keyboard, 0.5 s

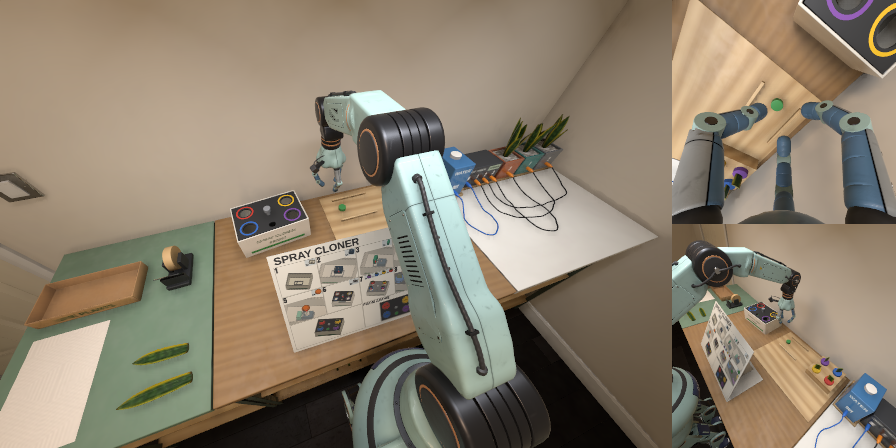R -17 524 629, -1 100 0, -46 0 89, 44, tips 0 -30 146, 26 15 147, -26 15 146. Base. Head -18 50. Camera 709, 0 77 64, 100 0 0

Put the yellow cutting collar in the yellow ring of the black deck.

> d136 w42 q14 x1
